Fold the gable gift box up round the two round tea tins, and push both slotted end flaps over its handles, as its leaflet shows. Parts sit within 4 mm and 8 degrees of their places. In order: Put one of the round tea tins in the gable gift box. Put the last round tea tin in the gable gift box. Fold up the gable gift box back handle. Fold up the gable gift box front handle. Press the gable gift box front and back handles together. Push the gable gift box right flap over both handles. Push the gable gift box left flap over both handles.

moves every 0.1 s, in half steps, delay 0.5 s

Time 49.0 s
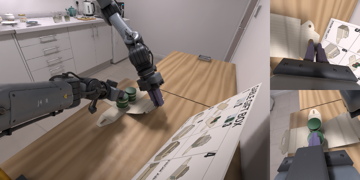C534 R490596376547558567582500443000e450525261 L528594357546583469568444453013e467522452

L480476513487500482500
L476476516485500482500
L474478516485500482500
L474480516487500480500
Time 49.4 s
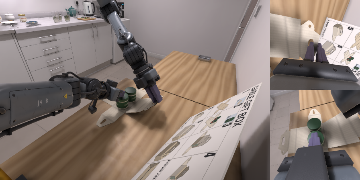C534 R490596376547558567582500443000e450525261 L526590359555574462561433458013e464520459

L474482516487500482500
L472484517487500482500
L472484517487500482500
L473486519489500484500
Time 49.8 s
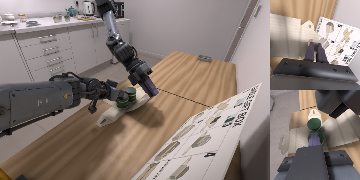C534 R490596376547558567582500443000e450525261 L521584362567558454548419467013e458519465

L473486521490500487500
L473488521490500487500
L475490518490500487500e483496509
L475492518492500487500
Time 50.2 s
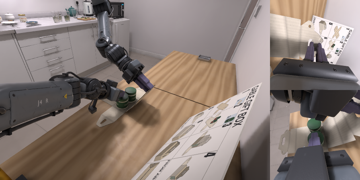C534 R490596376547558567582500443000e450525261 L516580365574544449536410475013e451519468

L473494519492500487500
L473496519492500487500
L473498519492500487500
L473500519490500487500
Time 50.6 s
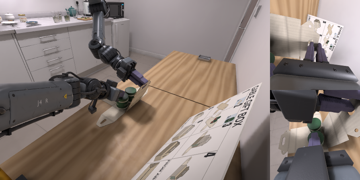C534 R490596376547558567582500443000e450525261 L510577370579530446525405483013e446519471

L473502519492500487500
L475504518492500487500
L475504518492500489500
L478506516494498491500
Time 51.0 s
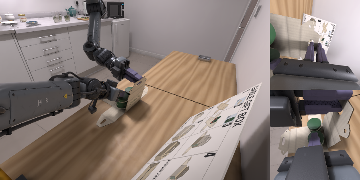C534 R490596376547558567582500443000e450525261 L505576373581519444515402490013e442519471

L484506511495498493500
L489506508497500496500
L493504505500500498500
L496504503500500500500
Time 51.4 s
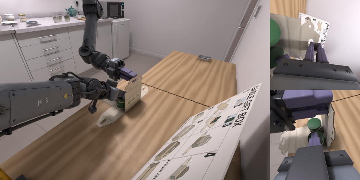C534 R490596376547558567582500443000e450525261 L499576377582504443504400498013e437520470

hold
hold
L500504500500500502515
L500504500500500502508
